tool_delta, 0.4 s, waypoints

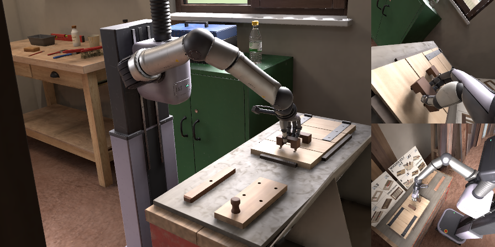R 299 567 1275, -1 100 5, 58 -3 82, 22, tips 14 24 106, 18 59 106, 3 57 106, -11 55 102. Base. Camera 648, -3 36 93, 100 7 0

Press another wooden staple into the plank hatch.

R502497501500502498485t499513496i499497499m500497499r501496499 B500500500
